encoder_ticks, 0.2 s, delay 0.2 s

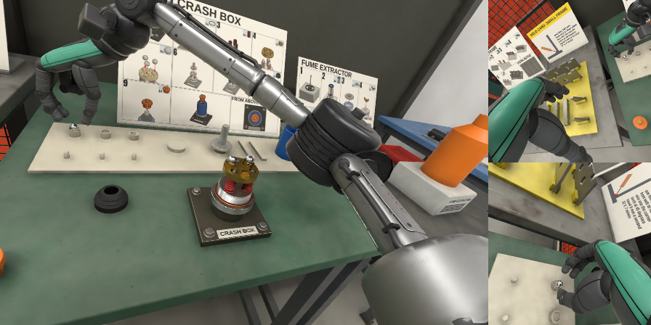R joints 120 35 -80 70 100 -69 -16, 708 -117 47, 0 0 -100, 63 78 0, 25, tips 15 27 124, 24 67 125, 6 67 125, -10 40 66, -21 39 60. L joints 149 33 -64 99 92 -115 66, 469 83 285, 0 0 -100, -100 0 0, 96, tips 15 12 123, 21 -106 124, 4 -106 125, -13 -107 122, -28 -104 102. Torso joints 59. Base. Head -42 14. Camera 254 -63 267, 56 -65 -51, -61 -74 27
3418,2448,1143,2841,3189,1259,1863,25,15,27,124,24,67,125,6,67,125,-10,40,66,-21,39,60,3739,2424,1323,3176,3095,740,2801,96,15,12,123,21,-106,124,4,-106,125,-13,-107,122,-28,-104,102,59,0,0,2048,1571,2207

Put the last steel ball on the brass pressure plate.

3417,2450,1143,2844,3187,1261,1864,25,15,27,124,24,67,125,6,67,126,-10,40,66,-21,39,60,3739,2424,1323,3176,3095,740,2801,96,15,12,123,21,-106,124,4,-106,125,-13,-107,122,-28,-104,102,59,0,0,2048,1571,2207
